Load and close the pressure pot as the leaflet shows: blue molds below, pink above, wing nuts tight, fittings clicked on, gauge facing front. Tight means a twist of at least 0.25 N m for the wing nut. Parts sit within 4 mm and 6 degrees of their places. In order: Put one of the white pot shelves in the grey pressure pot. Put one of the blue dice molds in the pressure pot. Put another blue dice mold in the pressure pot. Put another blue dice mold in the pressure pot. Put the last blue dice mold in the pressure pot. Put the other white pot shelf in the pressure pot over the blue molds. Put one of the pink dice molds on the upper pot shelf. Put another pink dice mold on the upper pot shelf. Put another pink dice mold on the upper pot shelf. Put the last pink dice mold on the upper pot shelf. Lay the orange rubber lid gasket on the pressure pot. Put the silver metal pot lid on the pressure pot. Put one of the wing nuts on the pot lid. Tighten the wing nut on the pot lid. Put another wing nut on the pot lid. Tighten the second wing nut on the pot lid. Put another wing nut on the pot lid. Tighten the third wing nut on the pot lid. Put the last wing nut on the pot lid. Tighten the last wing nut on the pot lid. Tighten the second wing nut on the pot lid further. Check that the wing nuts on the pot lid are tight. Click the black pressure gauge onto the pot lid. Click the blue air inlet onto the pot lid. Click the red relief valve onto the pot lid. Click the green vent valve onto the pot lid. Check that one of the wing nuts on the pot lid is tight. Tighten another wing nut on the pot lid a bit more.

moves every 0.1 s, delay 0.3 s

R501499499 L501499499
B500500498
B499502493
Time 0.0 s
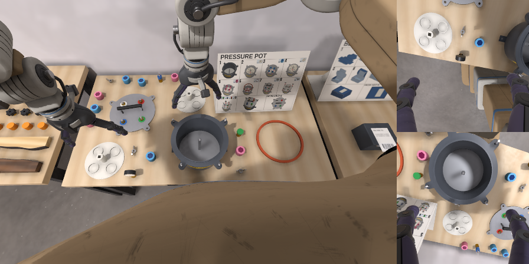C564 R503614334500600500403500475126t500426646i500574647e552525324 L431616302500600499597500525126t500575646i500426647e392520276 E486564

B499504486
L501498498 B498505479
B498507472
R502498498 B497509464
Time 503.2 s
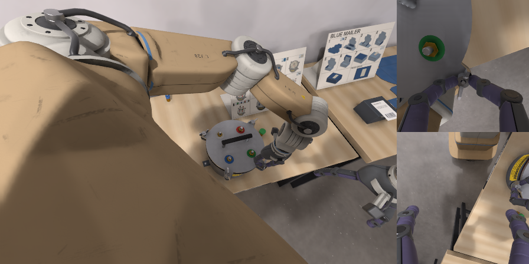C560 R595615270500600500443500582126t500426646i500574647e604533220 L567659306500600499599500486013t500516645i500486645e526561324 E555560

L498498499500541499500t500494497
L498499499500542500500t500492497i500512496
L498498499500541500500
L499498499500542500500t500492497i500512495
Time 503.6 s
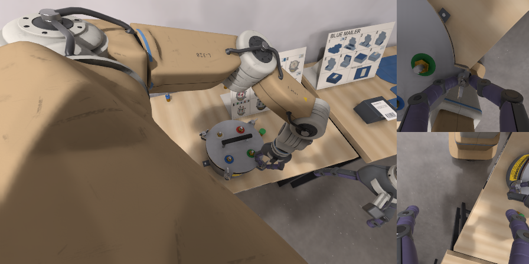C560 R595615270500600500443500582126t500426646i500574647e604533220 L567659306500600500577500436014t500517645i500486645e527557324 E555560

L499498499500541500500t500495499i500509497
L501498500500533500500t500495499i500510496
L501498500500524500500t500495498i500511495
L500498499500513500500t500499499i500505498
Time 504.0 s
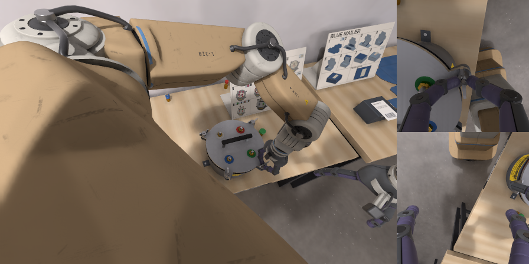C560 R595615270500600500443500582126t500426646i500574647e604533220 L567659306499600500525500403007t500513644i500489645e529553323 E555560

hold
Lt500499500i500502499
Li500504498
Lt500497499i500506498
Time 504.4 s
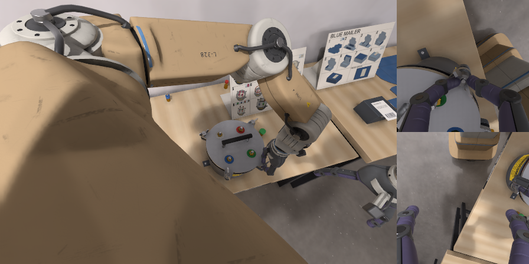C560 R595615270500600500443500582126t500426646i500574647e604533220 L567659307499600501495500400008t500514644i500489645e530552321 E555560

Lt500496499i500507498
Lt500497499i500506498
L498500499
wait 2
Lt500496499i500507498
Lt500498500i500504499
hold
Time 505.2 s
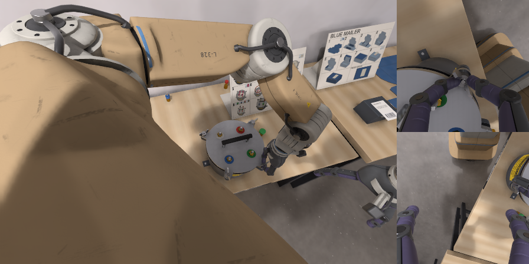C560 R595615270500600500443500582126t500426646i500574647e604533220 L567659306499600500495500400008t500514644i500489645e530552321 E555560

hold
Lt500498499i500506498
Lt500499500i500504499
Li500503500
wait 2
Li500503499
Lt500498500i500504499
Lt500499500i500503499
hold
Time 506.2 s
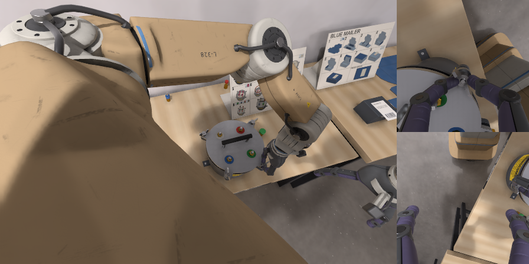C560 R595615270500600500443500582126t500426646i500574647e604533220 L567659306499600500495500400010t500514646i500487646e530552322 E555560

Li500502500
hold
Lt500499500
Li500500499
Li500502500
hold
Li500501500
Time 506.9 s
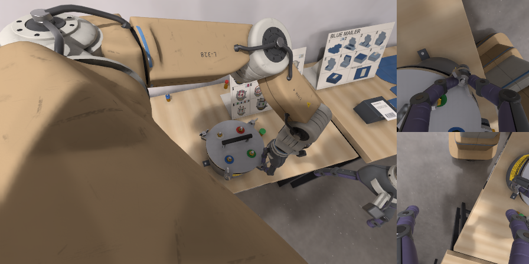C560 R595615270500600500443500582126t500426646i500574647e604533220 L567659306499600500495500400012t500515646i500487647e530552322 E555560

hold
Li500501499
hold
L499498500500497499500t500501500i500498500
L499496499500492499500t500511500i500489501
L499495499500478500500t500520500i500480501
L498495500500462500500t500519500i500480500
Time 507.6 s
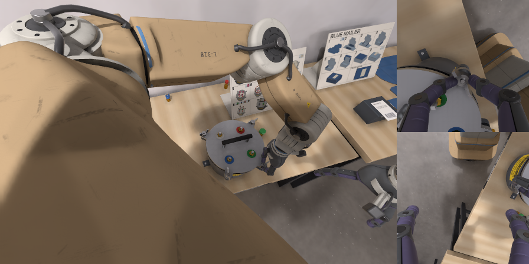C560 R596615270500600500443500582126t500426646i500574647e604533220 L567659306499600500496500400014t500516646i500485646e530552322 E555560

L498496500500452500500t500512499
L498497499500450500500
L499498499500449500500
L499499499500449500500
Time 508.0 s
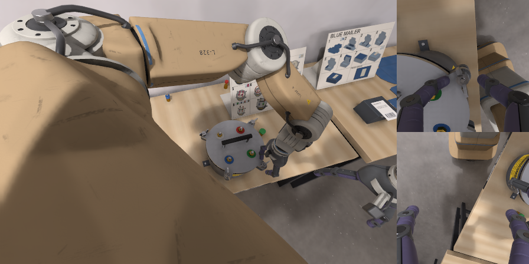C560 R595615270500600500443500582126t500426646i500574647e604533220 L567658306500600500528500404047t500533647i500469647e529553323 E555560

L498499500500449500500
L498498500500449500500
L498498499500449500500
L498499499501449500500
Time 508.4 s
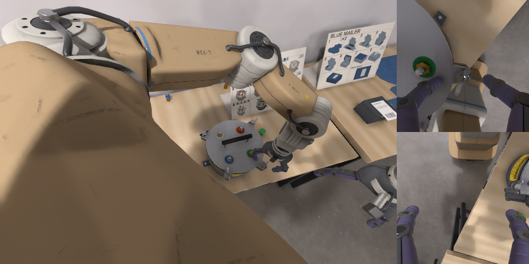C560 R595615270500600500443500582126t500426646i500574647e604533220 L567658306500600499591500457058t500538646i500463647e526559325 E555560

L499500500501450500500
L499501499500449500500
L498501499500450500500
L498501499500451500500
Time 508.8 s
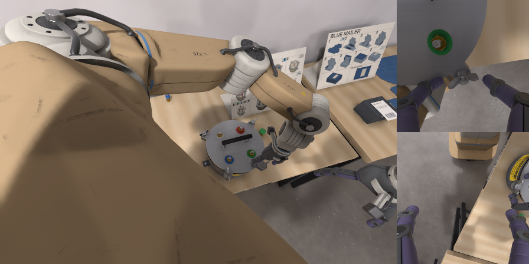C560 R595615270500600500443500582126t500426646i500574647e604533220 L567658306500600500597500523059t500538646i500463647e524562325 E555560

L498501500500458500500
L498501499500467500500
L499500499500481500500
L499500499500493500500
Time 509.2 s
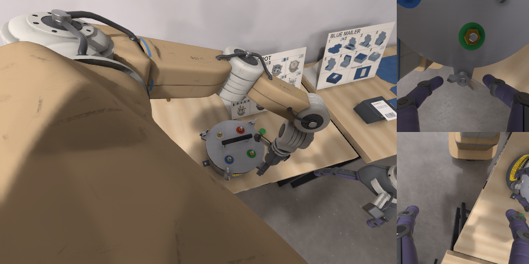C560 R595615270500600500443500582126t500426646i500574647e604533220 L567659306500600500548500588059t500538646i500463647e522568324 E555560

hold
hold
L498498499t500498501i500503500
Lt500488501i500512500
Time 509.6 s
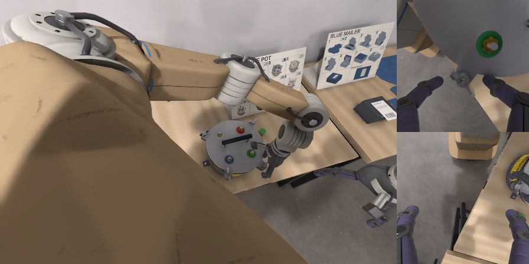C560 R595615270500600500443500582126t500426646i500574647e604533220 L567659306500600500525500597059t500538646i500463647e522569324 E555560

L498498500500501500500t500488500i500512500
Lt500487500i500512500
L498499499500501500500t500487500i500513500
L498498499500502499500t500496500i500503500
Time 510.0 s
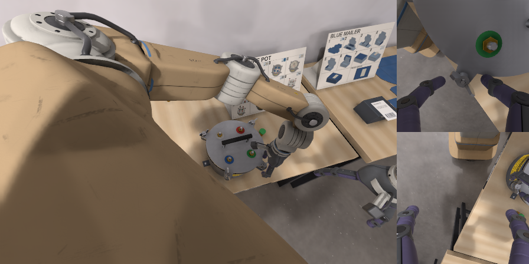C560 R595615270500600500443500582126t500426646i500574647e604533220 L567659306500600500526500597047t500532647i500469647e522569324 E555560

L498498499500507500500t500490496i500515495
L499498499500513500500t500495500i500506500
L499498499500520500500t500489496i500516494
L499498500500526500500t500480491i500529485
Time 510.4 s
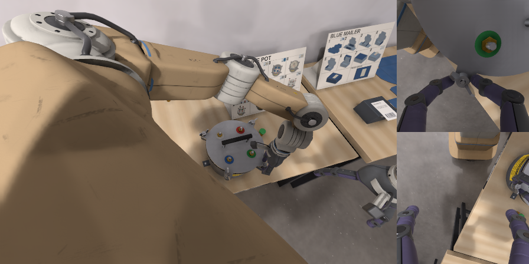C560 R595615270500600500443500582126t500426646i500574647e604533220 L567659306501600500529500596024t500520646i500480647e522569324 E555560

L499499499500528500500t500473485i500538476
L498498500500529500500t500480490i500529484
L498498500500529500500t500485494i500522490
L498498500500529500500i500523489
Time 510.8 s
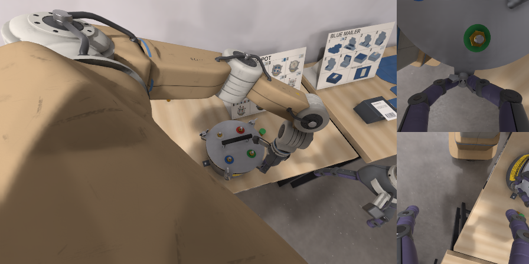C560 R595615270500600500443500582126t500426646i500574647e604533220 L567659306500600500557500582008t500513644i500488644e523567324 E555560

L498499500500532500500t500484493i500524488
L498499499500536500500t500484493i500524488
L497499499501543500500t500486494i500523490
L497499499501551500500
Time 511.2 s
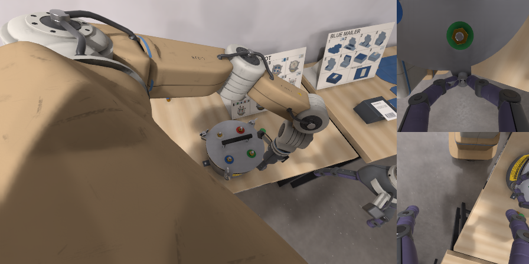C560 R596615270500600500443500582126t500426646i500574647e604533221 L568659307500600499582500557012t500513645i500485646e524565325 E555560

L496499498502556500500t500485493i500527488
L496499498502561500500t500485493i500528487
L499499500500500500500
hold
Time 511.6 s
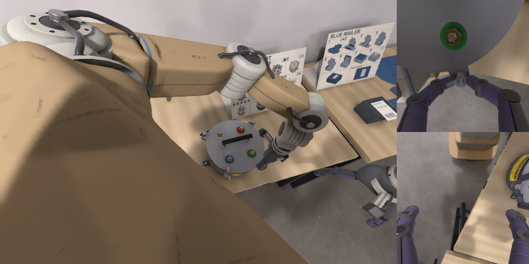C560 R596615270500600500443500582126t500426646i500574647e604533221 L568659307501600498585500552015t500513645i500482646e524565325 E555560

hold
Lt500489495
Li500527488
hold
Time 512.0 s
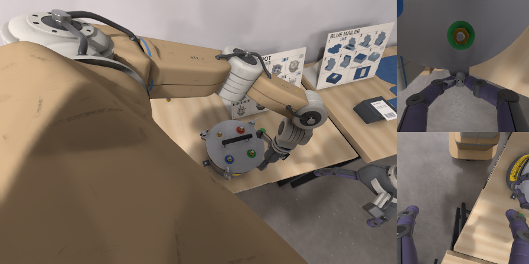C560 R596615270500600500443500582126t500426646i500574647e605533220 L569659307501600497575501566011t500510643i500483646e523566325 E555560

hold
Li500528488
hold
Lt500488495i500527489
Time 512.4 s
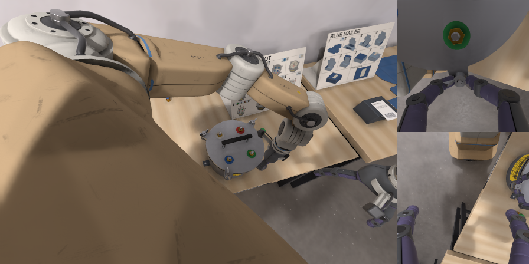C560 R596615270500600500443500582126t500426646i500574647e604533220 L568659307501600498580501560014t500512644i500481647e523565325 E555560

Lt500491496i500523490
Lt500504499i500508496
Lt500519501i500489499
Lt500523501i500483499
Lt500518500i500483500
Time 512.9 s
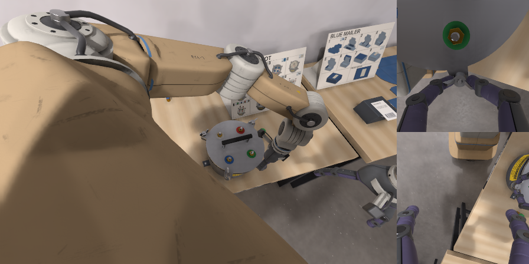C560 R596615270500600500443500582126t500426646i500574647e604533220 L568659307501600498580501560018t500515645i500480648e523565325 E555560

Lt500509500i500484500
Li500493500
Li500499500
L498498499
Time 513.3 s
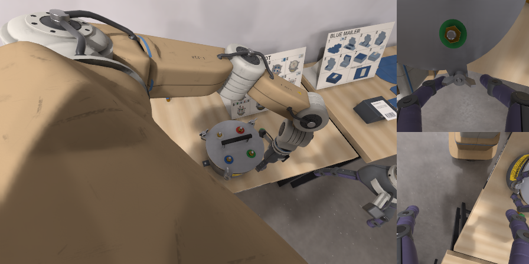C560 R595615270500600500443500582126t500426646i500574647e604533220 L568659307501600498584500555053t500536646i500467647e523565325 E555560

Li500502500
hold
hold
L498498499500490500500
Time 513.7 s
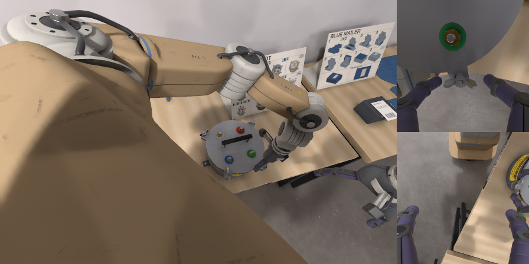C560 R595615270500600500443500582126t500426646i500574647e604533220 L568659307501600498585500552061t500539646i500461647e523565325 E555560

L498498499500480500500
L497499498500473500500
L497499499501467501500
L497498499501465501500
L497498498500466500500
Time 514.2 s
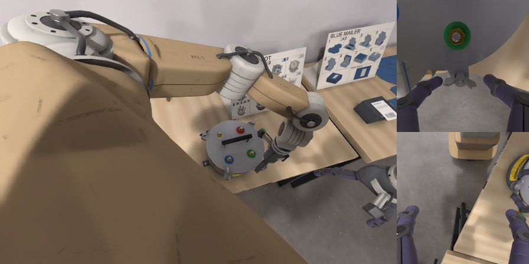C560 R595615270500600500443500582126t500426646i500574647e604533220 L568659307501600498577500564061t500539646i500462647e523566325 E555560

L498498498500470500500
L498499499501477500500
L498499499501486500500
hold
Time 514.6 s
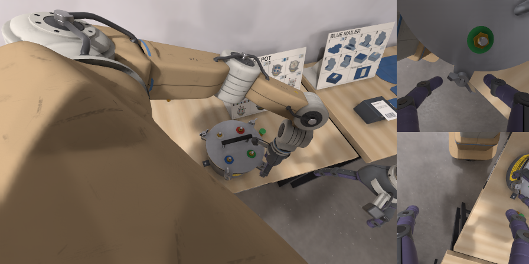C560 R595615270500600500443500582126t500426646i500574647e604533220 L567659306501600499531500595061t500539646i500462647e521569324 E555560

hold
Lt500494500i500506500
Lt500488500i500512500
Lt500488500i500512500
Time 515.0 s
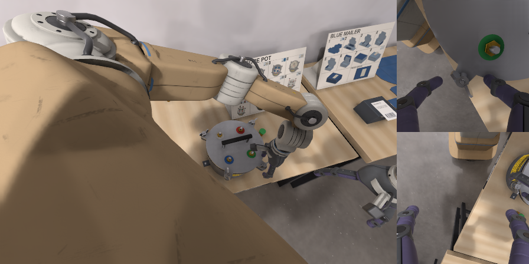C560 R595615270500600500443500582126t500426646i500574647e604533220 L567659306501600500515500599061t500539646i500462647e521570324 E555560

Lt500488500i500512500
Lt500487500i500512500
Lt500496499i500505499
Lt500486495i500520493
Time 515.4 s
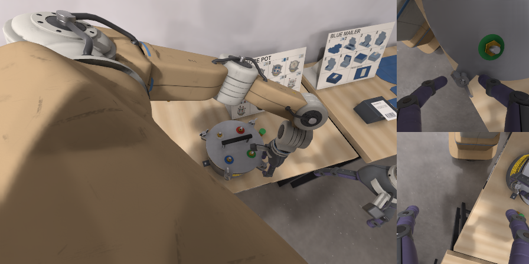C560 R595615270500600500443500582126t500426646i500574647e604533220 L567659306501600500515500599039t500528646i500472647e521570324 E555560

Lt500497499i500504499
Lt500486495i500518493
Lt500479490i500529484
Lt500476487i500534479
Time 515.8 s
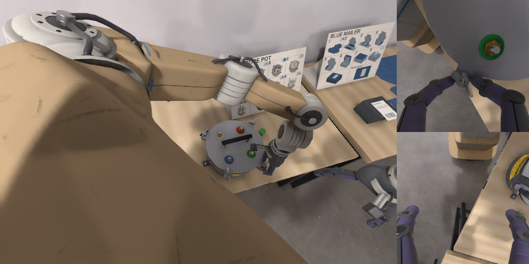C560 R595615270500600500443500582126t500426646i500574647e604533220 L567659306501600500515500599014t500516644i500485645e521570324 E555560

Lt500481490i500529483
Lt500485493i500527486
Lt500489496i500525488
Lt500490496i500522489
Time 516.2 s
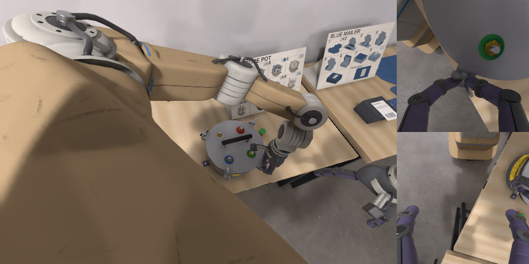C560 R595615270500600500443500582126t500426646i500574647e604533220 L567659306501600500515500599006t500510643i500487644e521570324 E555560

Lt500492497i500518491
Lt500494498i500515493
Lt500496500i500511496
Lt500498500i500508497
Lt500500501i500505498
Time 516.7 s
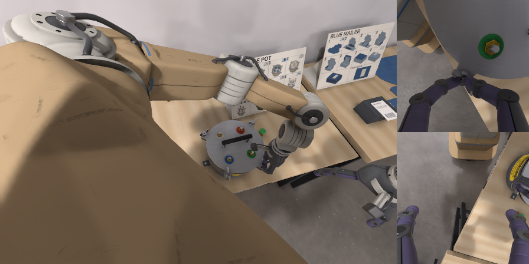C560 R596615270500600500443500582126t500426646i500574647e604533221 L568658307501600500515499599003t500508642i500488645e522569324 E555560

Lt500502501i500503499
Lt500503502i500501500
Lt500504502i500499500
Lt500505502i500498501
hold
Li500498501
Lt500506503i500498501
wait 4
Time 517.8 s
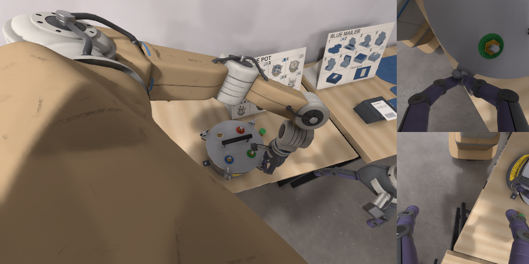C560 R596615270500600500443500582126t500426646i500574647e604533221 L568658307501600500515499599006t500509643i500486646e522569324 E555560

Lt500506503
hold
hold
hold
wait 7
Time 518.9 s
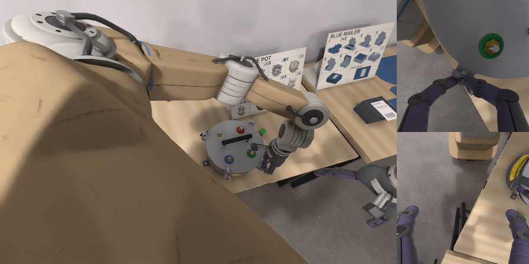C560 R596615270500600500443500582126t500426646i500574647e604533221 L568658307501600500515499599007t500509643i500485646e522569324 E555560

hold
hold
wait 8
L498502500
hold
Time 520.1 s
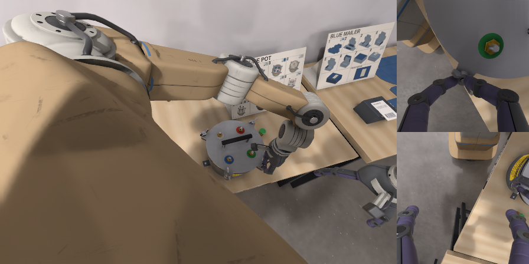C560 R596615270500600500443500582126t500426646i500574647e604533221 L568658307501600501515499599008t500509643i500485646e522569324 E555560

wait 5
L498500500
L498499500500501500500t500507502i500499500
L498498501500502500500t500508502i500498500
L498497501500504500500t500508502i500497500
L498497500500508500500t500506501
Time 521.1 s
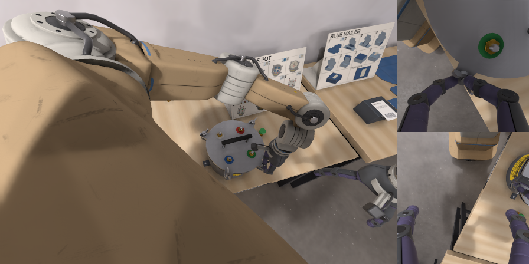C560 R596615270500600500443500582126t500426646i500574647e604533220 L568658306501600500516499599009t500510644i500485646e522569324 E555560

L498498499500512500500t500502501
L498498499500515500500
L498498499500518500500
L498498499500519500500
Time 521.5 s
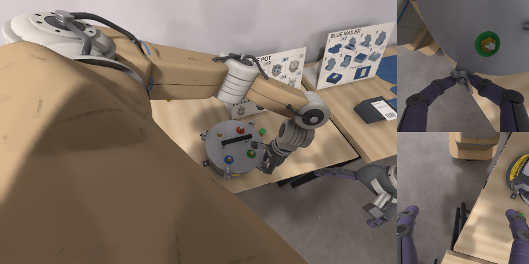C560 R595615270500600500443500582126t500426646i500574647e604533220 L567658306501600500527500596020t500519646i500482646e521569325 E555560

L498499500500518500500
L499499500500516500500
L499498500500514500500
L498498499500508500500
